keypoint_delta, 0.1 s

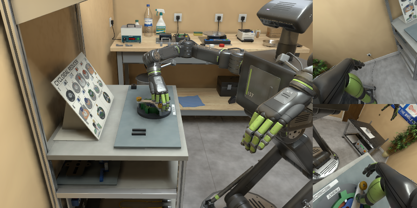R 29 531 1013, 1 100 1, 32 1 -95, 61, tips 15 9 124, 24 85 126, 6 84 125, -10 40 66, -21 39 60. L 277 357 508, 0 100 0, 94 -1 34, 96, tips 15 12 123, 21 -106 124, 4 -106 125, -13 -107 122, -28 -104 102. Base. Camera 618, 0 46 89, 100 -1 0

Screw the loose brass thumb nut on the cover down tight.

R517501479499500504502500495t500500500i500500499m500501500r500501499l499500500 L500500500500500500500500500 B500500500
